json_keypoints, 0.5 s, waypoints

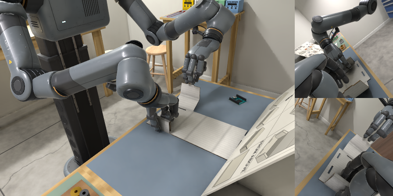R 552 -75 18, 0 1 -100, -2 100 1, 19, tips 17 27 124, 25 61 124, 6 64 124, -13 40 66. L 547 102 88, 1 -26 -97, -2 97 -26, 27, tips 17 -21 123, 25 -64 124, 6 -64 123, -13 -42 61. Base. Camera 884 -459 418, -60 61 -52, 74 66 -8
{"right": {"points": [552.1, -75.6, 138.0, 552.4, -94.3, 17.8, 551.7, -55.0, 18.1], "thumb": [16.7, 26.7, 123.7], "index": [24.8, 61.2, 123.6], "middle": [5.6, 63.7, 124.0], "ring": [-13.1, 40.1, 65.7]}, "left": {"points": [545.6, 132.4, 203.6, 546.8, 124.1, 81.7, 547.8, 78.9, 93.7], "thumb": [16.7, -20.6, 123.2], "index": [25.1, -63.8, 124.0], "middle": [5.6, -63.8, 123.4], "ring": [-13.4, -41.8, 60.5]}, "base": [0.0, 0.0, 0.000]}

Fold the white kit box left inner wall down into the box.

{"right": {"points": [552.6, -75.6, 131.8, 552.5, -95.9, 11.8, 551.8, -55.7, 11.8], "thumb": [16.4, 28.4, 124.0], "index": [24.9, 64.6, 124.9], "middle": [5.6, 65.2, 124.9], "ring": [-13.2, 40.0, 64.9]}, "left": {"points": [545.1, 200.6, 175.1, 546.8, 164.0, 57.8, 547.8, 118.7, 83.6], "thumb": [16.7, -21.6, 123.3], "index": [25.4, -70.7, 124.3], "middle": [5.6, -71.1, 124.6], "ring": [-13.3, -40.5, 66.4]}}
